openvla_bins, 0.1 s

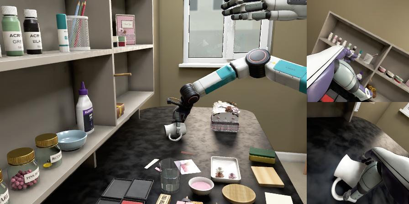R 110 130 1287, -15 97 18, -8 -19 98, 93, tips 15 -10 122, 21 103 119, 4 105 123, -12 106 120, -28 102 98. L 214 -219 609, -53 5 85, 84 13 52, 93, tips 15 10 122, 21 -103 119, 4 -105 123, -13 -106 119, -28 -101 98. Camera 482, -2 -97 -24

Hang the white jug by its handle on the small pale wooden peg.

128 130 129 128 128 128 255 128 128 128 128 128 128 128 128 128 128 128 128 128 128 128 128 128 128 128 128 128 255 128 128 128 128 128 128 128 128 128 128 128 128 128 128 128
